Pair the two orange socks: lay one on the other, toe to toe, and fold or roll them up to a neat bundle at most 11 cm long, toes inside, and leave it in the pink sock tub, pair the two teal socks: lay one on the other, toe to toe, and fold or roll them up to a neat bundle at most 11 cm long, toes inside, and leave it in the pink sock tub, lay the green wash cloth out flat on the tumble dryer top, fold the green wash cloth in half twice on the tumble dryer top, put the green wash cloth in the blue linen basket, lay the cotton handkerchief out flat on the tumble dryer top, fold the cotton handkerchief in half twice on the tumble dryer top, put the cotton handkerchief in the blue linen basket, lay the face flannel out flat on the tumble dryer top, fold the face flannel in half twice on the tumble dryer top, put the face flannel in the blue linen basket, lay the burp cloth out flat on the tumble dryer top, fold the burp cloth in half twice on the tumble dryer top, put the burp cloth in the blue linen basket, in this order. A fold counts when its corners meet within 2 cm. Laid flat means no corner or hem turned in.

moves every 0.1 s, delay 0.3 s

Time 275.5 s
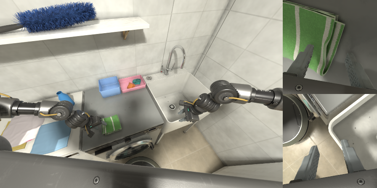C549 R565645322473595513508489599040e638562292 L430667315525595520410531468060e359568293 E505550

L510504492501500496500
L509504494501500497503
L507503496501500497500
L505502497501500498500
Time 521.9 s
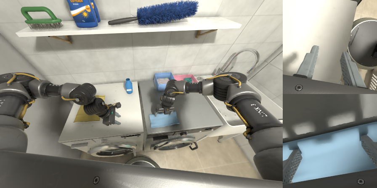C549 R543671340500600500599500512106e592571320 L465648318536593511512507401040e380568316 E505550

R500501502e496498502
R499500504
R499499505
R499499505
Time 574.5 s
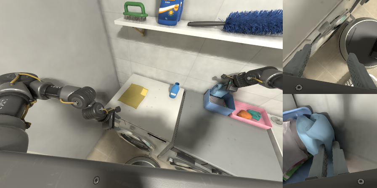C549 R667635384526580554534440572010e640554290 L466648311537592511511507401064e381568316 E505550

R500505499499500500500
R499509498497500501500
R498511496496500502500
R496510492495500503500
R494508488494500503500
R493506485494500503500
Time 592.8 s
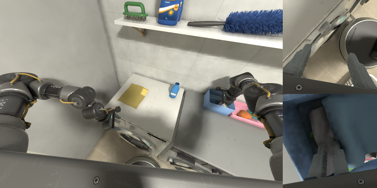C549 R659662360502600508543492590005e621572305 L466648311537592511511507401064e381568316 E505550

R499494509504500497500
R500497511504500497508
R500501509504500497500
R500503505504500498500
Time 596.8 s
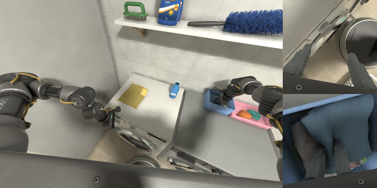C549 R660665368512596525541473587017e629571299 L466648311537592511511507401064e381568317 E505550

hold
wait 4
R500498500
R500497500
R500494500
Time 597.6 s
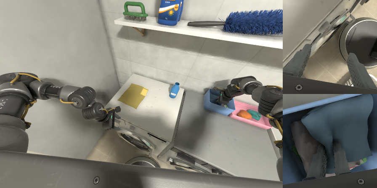C549 R660665368512596525541473587014e629572299 L466648311537592511511507401064e381568317 E505550

R500492499
R500491499
R499491499
R499491499
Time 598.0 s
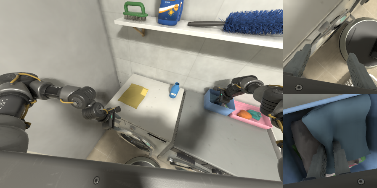C549 R660663368512596525541473587014e629570299 L466648311537592511511507401064e381568316 E505550

R499491498
R498492497
R498493496
R498495494
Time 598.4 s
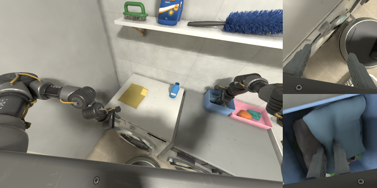C549 R660659368512596525541473587014e632567297 L466648311537592511511507401064e381568316 E505550

R496498492
R497499493
R498500496
R499500498
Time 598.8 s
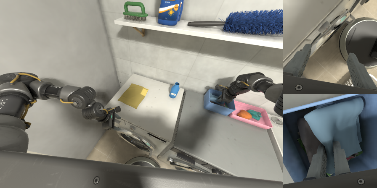C549 R659657366512596525541473587014e635565295 L466648311537592511511507401064e381568316 E505550

hold
hold
hold
R500497500501500499500
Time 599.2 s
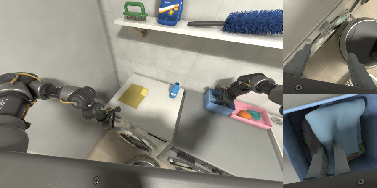C549 R658657364512596525541473587014e637564292 L466648311537592511511507401064e381568316 E505550

R500495501503500499500
R502490503505500498500
R503487505506500497500
R503485507507500497500
R503485508508500497500
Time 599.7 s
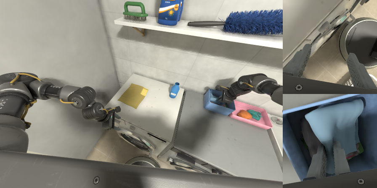C549 R658656364513595527541470586014e639563291 L466648311537592511511507401064e381568316 E505550

R504485509508499496500
R505486511508499496500
R505487513507499497500
R506488513507499497500
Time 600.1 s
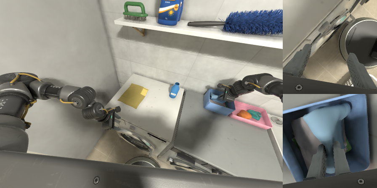C549 R660650367517591537539459583014e643561286 L466648311537592511511507401064e381568316 E505550

R506490514506500497500
R506492514505500498500
R506493515504500498500
R507494514504500498497
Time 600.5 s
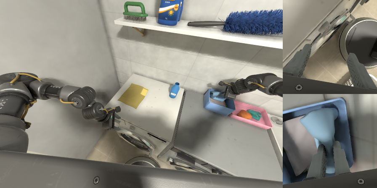C549 R662644373521586546536449578014e645560284 L466648311537592511511507401064e381568316 E505550

R505499513
R504505510
R503511506499500500500
R501515501497500501500
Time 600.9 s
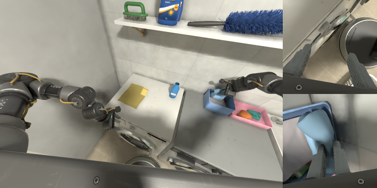C549 R665642379523583551534444575013e643560286 L466648311537592511511507401064e381568316 E505550

R498515496495500502500
R496515493494500503500
R496515491493500503500
R495514490492500503500
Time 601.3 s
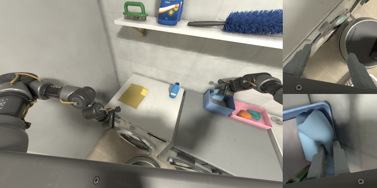C549 R665647381522585549535447577013e639563290 L466648311537592511511507401064e381568316 E505550

R495513490492500504500
R495512490493500504500
R497509492494500502500
R497506494496500501500
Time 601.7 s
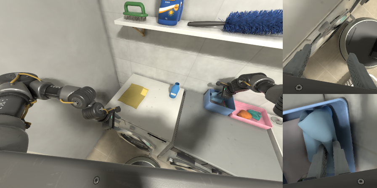C549 R663653377518590539537457582013e635566294 L466648311537592511511507401064e381568317 E505550

hold
hold
hold
hold
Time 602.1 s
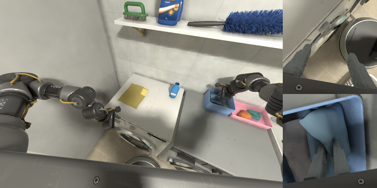C549 R662656374515593533538464585013e632568297 L466648311537592511511507401064e381568316 E505550

R500498501501500500500
R501495501502500499500
R502490502504500498500
R502486503505500498500
R502484504506500498500
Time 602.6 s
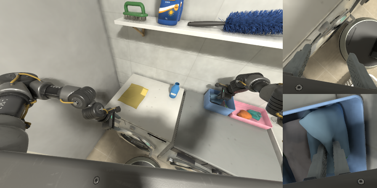C550 R662656374515593534538463585013e632567297 L466648311537592511511507401064e381568316 E505550

R502484504506500497500
R502484505506500497500e510488489
R501484505505500498500e508491491
R502483505505500498500e508494490
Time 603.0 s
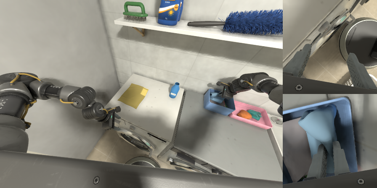C549 R663650376518590540537456582013e637565292 L466648311537592511511507401064e381568317 E505550

R503485505506500498500e508494491
R504485508506500498500e505494494
R505487510505500498500
R505490512505500498500
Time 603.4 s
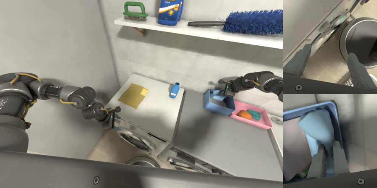C549 R664644378522585547535448578013e641561288 L466648311537592511511507401064e381568316 E505550

R505494512504500498500
R504498509503500498500
R503499507
hold
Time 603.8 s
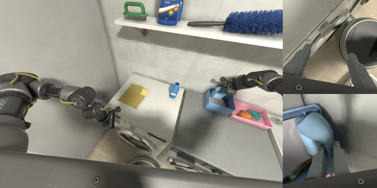C549 R666639382524581553534442574013e642560287 L466648311537592511511507401064e381568316 E505550

hold
hold
hold
R500502500
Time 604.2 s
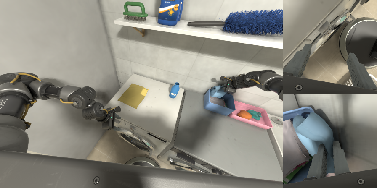C549 R667639384525580555533440573013e641561289 L466648311537592511511507401064e381568316 E505550

R500505500
R500509500499500501500
R500512499498500501500
R499514498497500501500
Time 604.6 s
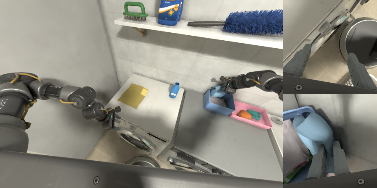C549 R667639384525580555533440573013e641561289 L466648311537592511511507401064e381568317 E505550

R498514496496500501500
R497513494495500502500
R496513492495500503500
R495513491494500503500
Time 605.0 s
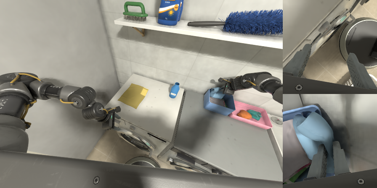C549 R667644384524582552534443575013e639563291 L466648311537592511511507401064e381568316 E505550

R496513490493500503500
R495512490493500503500
R495512489493500503500
R494511489493500503500
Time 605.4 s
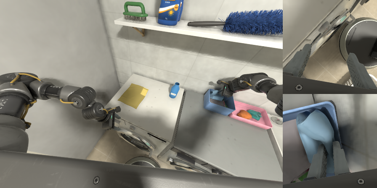C549 R665650381520587545536450579013e636565293 L466648311537592511511507401064e381568317 E505550

R495509490494500503500
R496507492495500502500
R497505494496500501500
hold
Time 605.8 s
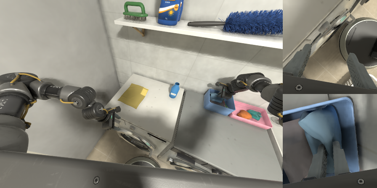C549 R663655376516592536538460584013e633567296 L466648311537592511511507401064e381568316 E505550

hold
hold
R500500498
R499500497
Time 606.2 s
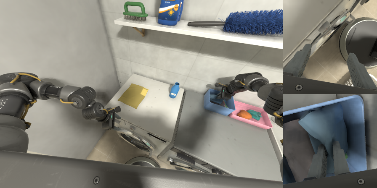C549 R662657374515593532538464585013e631568298 L466648311537592511511507401064e381568316 E505550

R499500496499500501500
R498500496
R498500497
R498500497
hold
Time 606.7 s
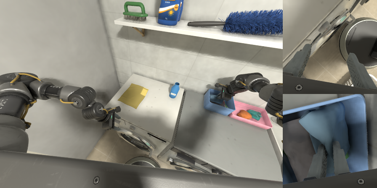C549 R662657373515594532539465585013e632568297 L466648311537592511511507401064e381568317 E505550

hold
R500500500499500501500
hold
hold
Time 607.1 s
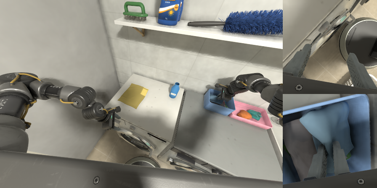C549 R661657372514594532539465585013e633567296 L466648311537592511511507401064e381568316 E505550

hold
R500500500500500499507
hold
R500499500500500500500
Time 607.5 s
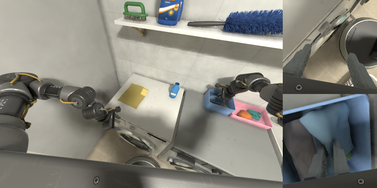C550 R661657372514594531539466586013e632567297 L466648311537592511511507401064e381568316 E505550

hold
R499500499500500500509
R498501496499500501500
R498501494498500501508
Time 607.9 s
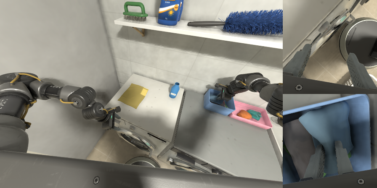C549 R661657372514594531539466586020e632567297 L466648311537592511511507401064e381568316 E505550

R498500494497500502500
R498500495496500502508
R497500496495500502500
R497500495496500501505
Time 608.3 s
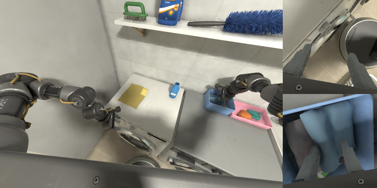C549 R661657371513595529539468586037e633567297 L466648311537592511511507401064e381568317 E505550

R498499496497500501500
R499498495498500501500
R498496496498500501500
R498492496
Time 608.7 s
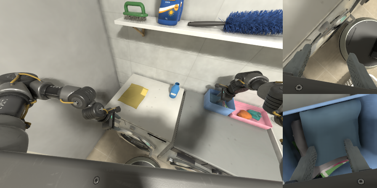C550 R660657369511597524540474588050e630567299 L466648311537592511511507401064e381568316 E505550

R499486496
R501482495501501500503
R504481494503501500500
R508482494504501501505
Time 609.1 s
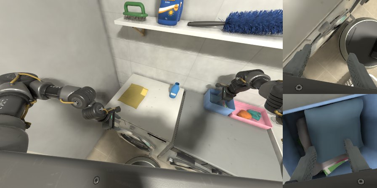C549 R659655367510597521540477589050e630566299 L466648311537592511511507401064e381568316 E505550

R512485496505500502500
R514488498506499503507
R516491499506498503500
R518493500505498503506
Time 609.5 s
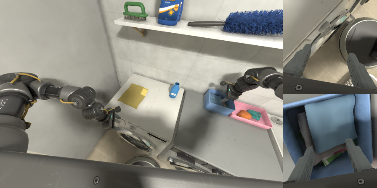C549 R661647365510596526541473587055e638560293 L466648311537592511511507401064e381568317 E505550

R518495500505498503500
R516496500504499503500
R512497500
R507498500501500501500
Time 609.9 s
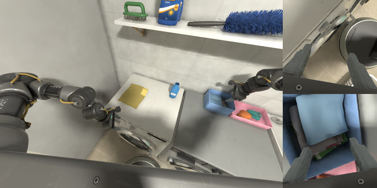C549 R668643365505594533540468586068e642559287 L466648311537592511511507401064e381568316 E505550

hold
R500500500501500500505
hold
hold
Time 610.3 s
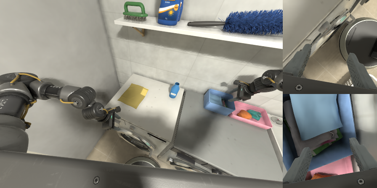C549 R673643365502593536541466585068e642560287 L466648311537592511511507401064e381568316 E505550

R500499500500500500497
hold
hold
R500500500
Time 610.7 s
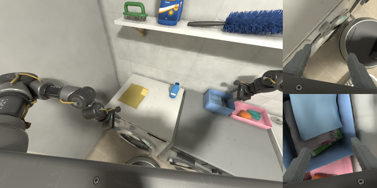C549 R673643365502593537541466585073e642560287 L466648311537592511511507401064e381568317 E505550

hold
hold
R501503500500500499493
R502506500500500498475
R503511501500501497500
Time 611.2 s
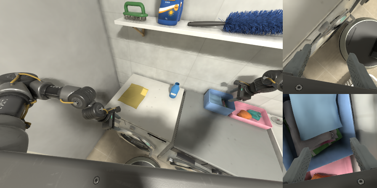C549 R673642365502593537541466585070e642560287 L466648311537592511511507401064e381568316 E505550

R505514501500501497478
R505516501500501496500
R504516501500502496485
R503518501500502496500
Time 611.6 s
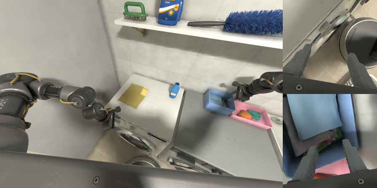C549 R674646365505593537540465584038e642561287 L466648311537592511511507401064e381568317 E505550

R502518501499501496491
R502519501498501496500
R502519502498502496495
R501519502
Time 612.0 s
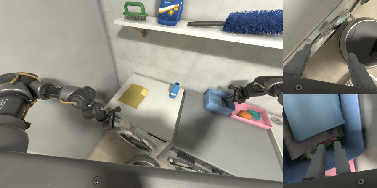C549 R676653366511593536540463584009e640566289 L466648311537592511511507401064e381568317 E505550

R501517503500501498500
R502514502e487513510
R501510502e488510509
R501505503e491506506
